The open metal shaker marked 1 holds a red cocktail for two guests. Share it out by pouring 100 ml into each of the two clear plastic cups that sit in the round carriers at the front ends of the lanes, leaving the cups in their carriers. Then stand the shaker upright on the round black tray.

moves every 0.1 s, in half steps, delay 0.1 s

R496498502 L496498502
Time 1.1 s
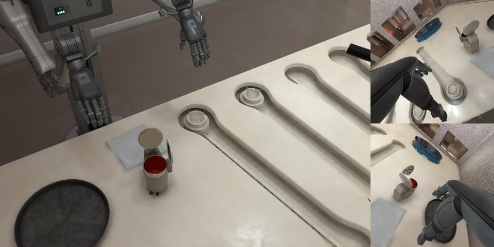C547 R420733480500600500550500413114t518487647i525624648m505625649r485625645l467623622e366747533 L506737567500600500450500587114t518513647i525376648m505376649r485375645l467377622e510744646

R496500500498496500500 L494500497500504500500
R494504497496492502500 L493502493500508498500
R493510489492482503500 L488508483500520496500
R490518483487470505500 L481516472501534494500
R486526476481458506500 L474526459501548492500
R485532470477448508500 L469532449499560488500
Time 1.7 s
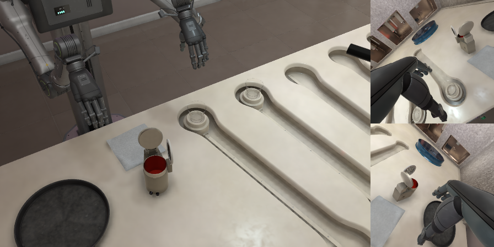C547 R419735479498600496557498418114t518487647i525624648m505625649r485625645l467623622e364748533 L505738565501600500458500591114t518513647i525376648m505376649r485375645l467377622e508745645

R483536468473444509500 L466536440495566485500
R481536468469440509500 L464536436492570483500
R481536470467440507500 L463536434488570483500
R481534470465440506500 L463536432484568480500
R481532472463442504500 L461536428480566478500
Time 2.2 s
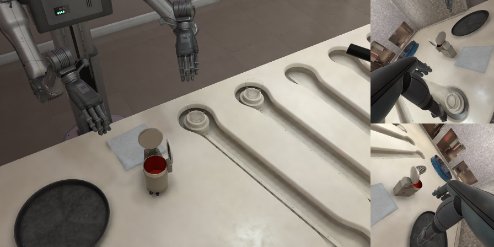C547 R416743471497597474586489450114t518487647i525624648m505625649r485625645l467623622e351755532 L499746551511599494507505600114t518513647i525376648m505375649r485375645l467377622e498754638

R481530474459444504500 L460534425476566477500
R479528474458446502500 L460532421474564475500
R476526475456446501500 L458530421470562475500
R476522477454448499500 L456530419467560472500
R474518477452450499500 L454528417463556472500
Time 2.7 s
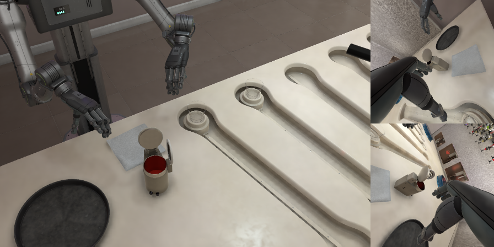C547 R414748465508587452598484486114t518487647i525624648m505625649r485625645l467623622e340761533 L492753536519595474547514587114t518513647i525376648m505375649r485375645l467377622e490760633

R472514479450454497500 L453526415459554470500
R470512481448456497500 L451524412457550467500
R466508482444458494500 L449522412453546465500
R461502484442462494500 L449518412451542465500
R457498485441466492500 L447516412450538463500
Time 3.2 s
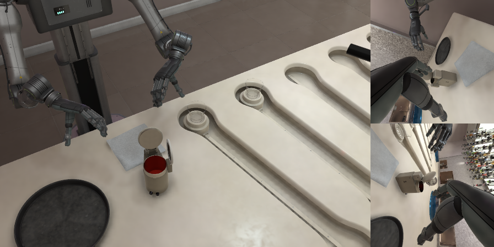C547 R410750460528566430596485524114t518487647i525624648m505625649r485625645l467623622e323766535 L483757517522579443579520558114t518513647i525376648m505375649r485375645l467377622e477766626

R453492485441472492500 L447514412448534460500
R451490487443478492500 L445514414446528458500
R453488487448484493500 L444512416446524458500
R461488492458490494500 L447508426450518461500
R470490495470494495500 L456506437458512463500
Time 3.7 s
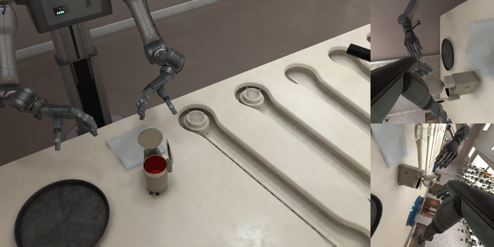C547 R402747456545533417588495547114t518487647i525624648m505625649r485625645l467623622e306770539 L473759498523547415594513532114t518513647i525376648m505375649r485375645l467377622e462771620

R482494498482496498500 L465504452467508470500
R492496499490498499500 L477502467476504479500
R498496502 L486500482485502486500
hold
hold
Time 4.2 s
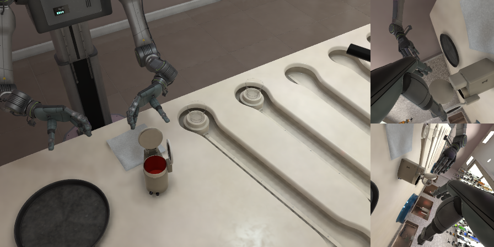C547 R398746455549521415587500550114t518487647i525624648m505625649r485625645l467623622e301770540 L466759488524523406597501525114t518513647i525376648m505375649r485375645l467377622e452773617

L498498502498500500500
hold
hold
hold
hold
hold
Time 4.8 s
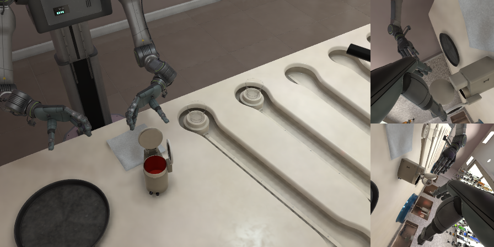C547 R398746455549521415587500550114t518487647i525624648m505625649r485625645l467623622e301770541 L465759487524521405597500525114t518513647i525376648m505375649r485375645l467377622e451773617

R501496506 L501496506
hold
R501496506 L501496506
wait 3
R500500502 L500500504
R500510502e504512496 L500510504e504510496
R500528504e504528496 L500526504e504528496
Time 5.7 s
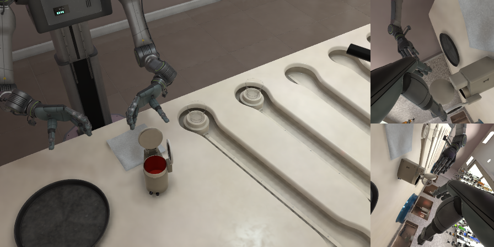C547 R398746455549521415587500550114t518487647i525624648m505625649r485625645l467623622e301770541 L465759488524521405597500525114t518513647i525376648m505375649r485375645l467377622e451773617

R500546504e504546498 L500546502e502544496
R502560502e504556502 L500562502e502552498
R502564502e504558502 L500564502e502554498
R500562502e504558502 L500564502e502556498
R500558504e504556498 L500558504e502554496
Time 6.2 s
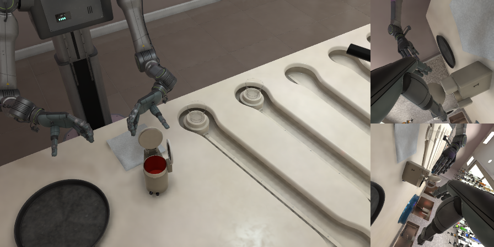C547 R398756455549521415587500550114t518487647i525624648m505625649r485625645l467623622e301779541 L465770488524521405597500525114t518513647i525376648m505375649r485375645l467377622e451781617

R500554504e504556496 L500554504e504554496
R500554504e504556496 L500554504e504554496
R500552502e504556496 L500554502e504554496
R500552502e504554496 L500554502e504554496
R500552502e504554496 L500552502e504552496
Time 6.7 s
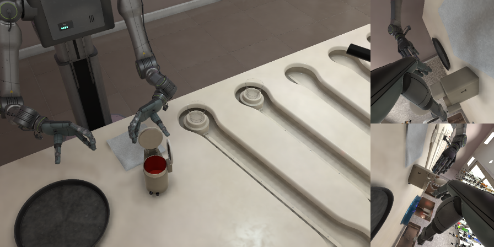C547 R398768455549521415587500550114t518487647i525624648m505625649r485625645l467623622e301790542 L465781488524521405597500525114t518513647i525376648m505375649r485375645l467377622e451792617

R500546502e505552494 L500546502e505552494
R500534504e503544490 L500534504e507544493
hold
hold
hold
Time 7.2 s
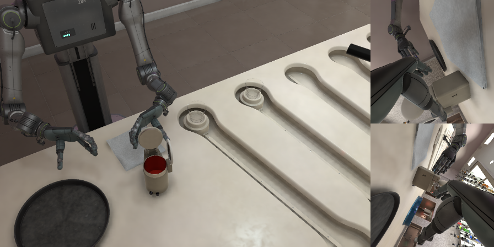C547 R398775455549521415587500550114t518487647i525624648m505625649r485625645l467623622e301800541 L465789488524521405597500525114t518513647i525376648m505375649r485375645l467377622e451802617

hold
L501502490t500499500i500501500m500501500r500501500l500501500
L503508474t500496501i500504501m500505500r500505500l500503502
R502498502 L504516446500502500500t500495501i500506501
L506522422t500493501i500506500m500505500r500505500
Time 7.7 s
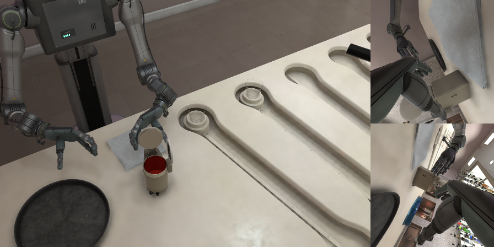C547 R398775455549521415587500550114t518487647i525624648m505625649r485625645l467623622e301800541 L466790485524521405597500525114t518510648i525379649m505379649r485378645l467379623e452802616

L509524410t500496500i500503500m500501500r500505500l500501501
L511520411t500491501i500502500m500503500l500503502
L512516425t499500500m500501500r500501500l501500500
L512510441t500497500i500502500m500501500r500501500l500501501
L510506461t500503499i500500499m500502500l500501501
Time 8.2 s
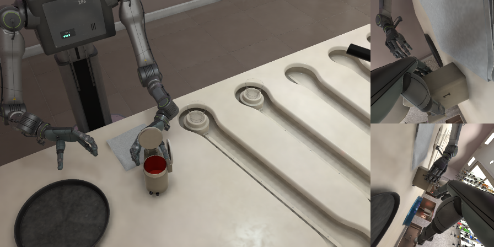C547 R398775455548521415587500550114t518487647i525624648m505625649r485625645l467623622e301800541 L467794468523521405597500524101t518502649i525384649m505382649r485383645l467381625e455794603

L507502475i500499500
Li500499500
Lt500501500
hold
hold
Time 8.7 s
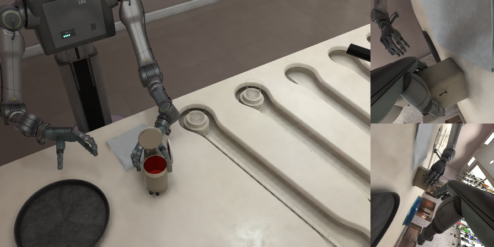C547 R398775455549521415587500550114t518487647i525624648m505625649r485625645l467623622e301800541 L468795463523521405597500524102t518504648i525385649m505384649r485384645l467385626e456790598

Lt500497500i500502500m500502500r500502500l500502501
Lt500494500i500505500m500505500r500505500l500505502
Li500505500m500505500r500505500
Lt500495500i500505500m500505500r500505500l500503501
Lt500495500i500505500m500505500r500505500l500503501
Lt500495500i500505500m500505500r500505500l500506501
Lt500499500i500505500m500505500r500505500l500509501
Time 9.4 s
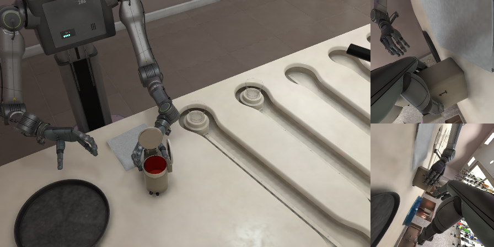C547 R398775455549521415587500550114t518487647i525624648m505625649r485625645l467623622e301800541 L468795463523521405597500524086t518496648i525393649m505392649r485392644l467392629e456790598

Li500505500m500505500r500505500
Li500505500m500505500r500505500l500506500
Li500505500m500505500r500505500l500506500
Li500505500m500505500r500505500l500506500
Li500505500m499500500r500505500l500506500
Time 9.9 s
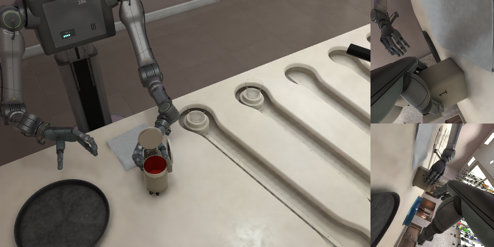C547 R398775455549521415587500550114t518487647i525624648m505625649r485625645l467623622e301800541 L468795463523521405597500524079t518497648i525400649m505399649r485400645l467404630e456790598

Lt500486501i500505500m500502500r500501500l500497500
Lt501472499i500510499m500505499r500502500
Lt502461496i500516498m500509498r500504500
Lt502464496i500517498
R500498502 Lt502464495i500519498m500511498l500501500
hold
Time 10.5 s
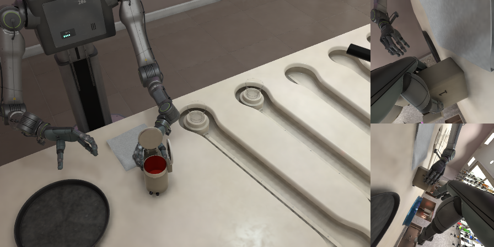C547 R398775455549521415587500550114t518487647i525624648m505625649r485625645l467623622e301800541 L469795464523521405597500524075t518493648i525401649m505400649r485400645l467403630e456790598

hold
Li499519498
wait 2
L500490502
L500478502
L500460502
L498442502
L498438504t496465496r500505499
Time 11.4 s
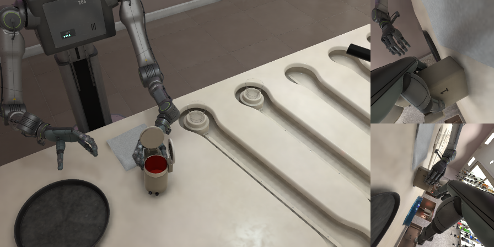C547 R398776455548521415587500550114t518487647i525624648m505625649r485625645l467623622e301800541 L469792463523522405597500524074t524493648i525401649m505400649r485401645l467403630e457789598

L497444506
L499462506t493465496i500520498
hold
Lt492465495
hold
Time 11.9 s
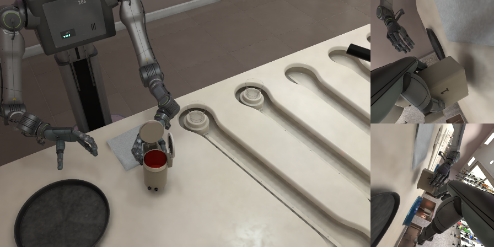C547 R398776455549521415587500550114t518487647i525624648m505625649r485625645l467623622e301800541 L468786463523521405597500524075t523493648i525401649m505401649r485402644l467403630e457789597

hold
Lt492465495m501510499r501505500
hold
hold
hold
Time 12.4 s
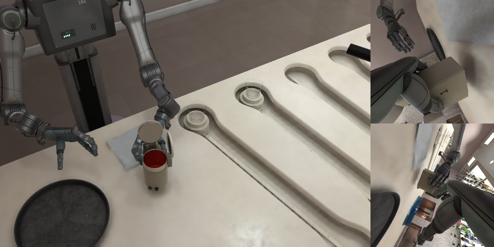C547 R398776455549521415587500550114t518487647i525624648m505625649r485625645l467623622e301800541 L469785463523521405597500524075t520493648i526401649m506400649r486400645l467403630e457788597

L498492504
hold
hold
hold
hold
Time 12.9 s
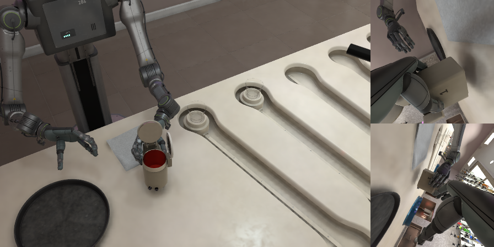C547 R398776455549521415587500550114t518487647i525624648m505625649r485625645l467623622e301800541 L468785463523521405597500524075t520493648i526401649m506400649r486400645l467403630e457788597

L503486508
L508478515
L519462526
L530448537
L545430553498500498500
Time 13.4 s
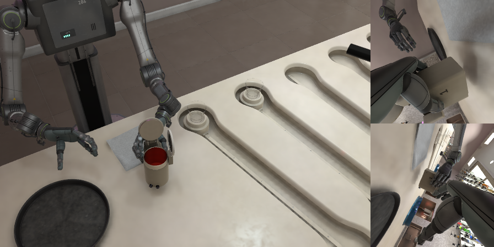C547 R398776455549521415587500550114t518487647i525624648m505625649r485625645l467623622e301800541 L471781466523521405597500524075t520493648i526401649m506400649r486400645l467403630e460789599

L555420566500500496500
L564422583501500494500t493465495r500505500
L568432596503500490500
L571444608505500488500
L573454612508500485500
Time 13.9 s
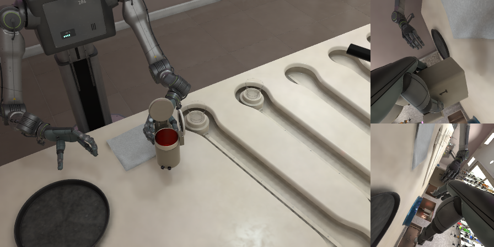C547 R398776455549521415587500550114t518487647i525624648m505625649r485625645l467623622e301800541 L482769479524521405597496524075t519493648i526401649m506400649r486400645l467403630e470789605

L572462616508500485500
L572468618508500483500
L572470620508500481500
L572474622508500481500
L570474622508500481500
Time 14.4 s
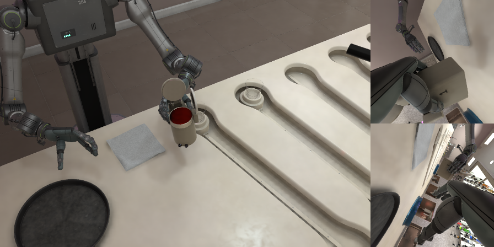C547 R399776455549521415587500550114t518487647i525624648m505625649r485625645l467623622e301800541 L496763502526524406596484523075t518493648i526401649m506400649r486400645l467403630e487787622

L570478622510500481500
L570478622510500479500
L570480622510500479500
L568484624510500479500
L568488624510500477500
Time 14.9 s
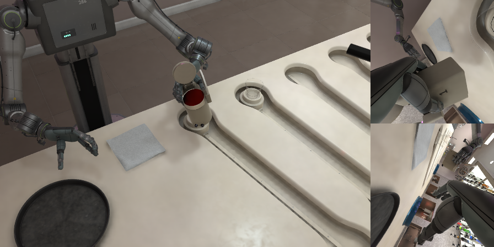C547 R399775455549521415587500550114t518487647i525624648m505625649r485625645l467623622e301800541 L511760526529526408593471521075t518493648i526401649m506399649r486400645l467403630e504780645

L568494624511500475500
L568500624511500473500
L566510621513502471500
L560526619515502469500t496466496m499512498
L551550608516504465500
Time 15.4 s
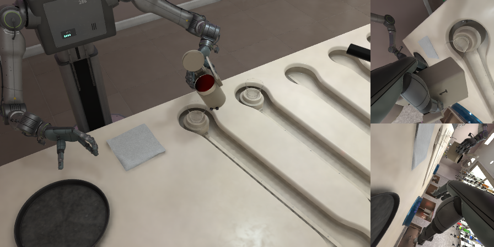C547 R399775455549521415587500550114t518487647i525624648m505625649r485625645l467623622e301800541 L525761550533528410587454518075t518492648i526401649m506399649r486399645l467403630e516765673

L540572595516506463500
L528588579516508461500
L519590564518508460500
L509576545518506460500
L501556528516502461500
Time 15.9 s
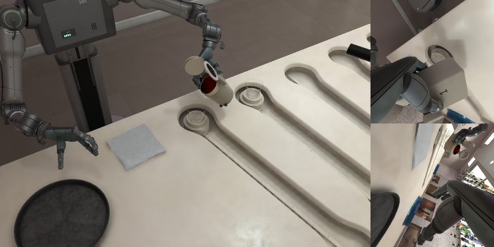C547 R399775455549521415587500550114t518487647i525624648m505625649r485625645l467623622e301800541 L533777567536529411573432508075t518492648i525400649m505399649r486399645l467403630e515760692

L493534513513500467500
L489518505511500473500
L490508501508500481500
L492502501507500487500
hold
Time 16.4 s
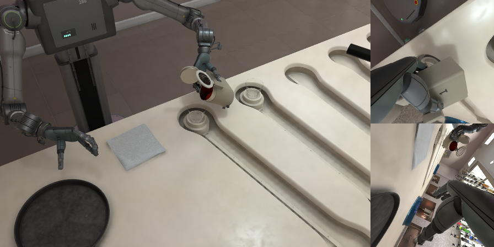C547 R399775455548521415587500550114t518487647i525624648m505625649r485625645l467623622e301800541 L533784569541528413558419501075t518492648i525400649m505399649r486399645l467403630e510767692

hold
L496494502500500498500
hold
hold
hold
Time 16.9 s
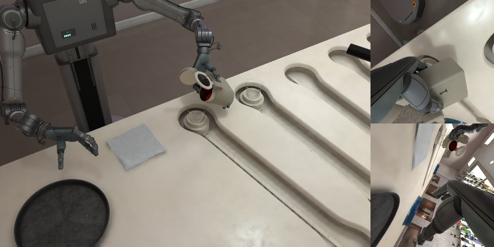C547 R399775455548521415587500550114t518487647i525624648m505625649r485625645l467623622e301800541 L533784569541528414556417500075t518492648i525400649m505399649r486399645l467403630e510769691

hold
hold
L492492501
L492492501500500498500
hold
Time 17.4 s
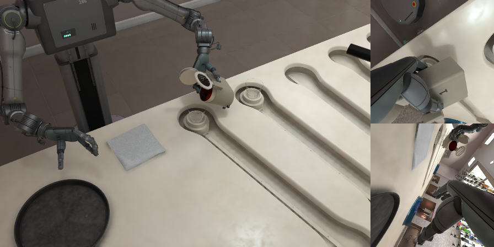C547 R399775455548521415587500550114t518487647i525624648m505625649r485625645l467623622e301800541 L532784569541528414556417500075t518492648i525400649m505399649r486399645l467403630e510769691

hold
hold
L494492499503500490500
L490490499506500483500
L486488497509500475500
